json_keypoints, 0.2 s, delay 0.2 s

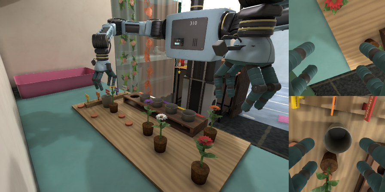R 461 -248 135, -1 0 -100, -99 -17 1, 58, tips 19 -37 131, 19 37 131, -19 37 131, -19 -37 131. L 442 358 239, 1 0 -100, -44 -90 0, 58, tips 19 37 131, 19 -37 131, -19 -37 131, -19 36 131. Base. Camera 823 445 368, -64 -68 -36, -73 68 0
{"right": {"points": [461.7, -248.0, 254.8, 499.4, -242.0, 134.5, 422.5, -254.9, 135.0], "thumb": [18.9, -36.9, 131.3], "index": [18.6, 37.3, 131.1], "middle": [-18.6, 37.1, 131.2], "ring": [-18.6, -37.0, 131.1]}, "left": {"points": [441.1, 358.5, 358.6, 425.1, 323.5, 238.4, 458.9, 393.4, 238.7], "thumb": [18.6, 37.0, 130.5], "index": [18.6, -36.8, 130.6], "middle": [-18.6, -36.6, 130.9], "ring": [-18.6, 36.5, 130.9]}, "base": [0.0, 0.0, 0.000]}

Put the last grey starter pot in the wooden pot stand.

{"right": {"points": [461.1, -248.5, 247.2, 499.3, -242.6, 127.1, 422.6, -255.5, 127.2], "thumb": [18.9, -37.1, 131.3], "index": [18.6, 37.4, 131.0], "middle": [-18.6, 36.8, 131.6], "ring": [-18.6, -36.7, 131.5]}, "left": {"points": [441.0, 358.6, 358.5, 424.8, 323.3, 238.5, 458.9, 393.6, 238.6], "thumb": [18.6, 37.2, 130.6], "index": [18.6, -37.2, 130.6], "middle": [-18.6, -37.0, 130.9], "ring": [-18.6, 36.8, 131.0]}, "base": [-0.1, 0.1, 0.000]}
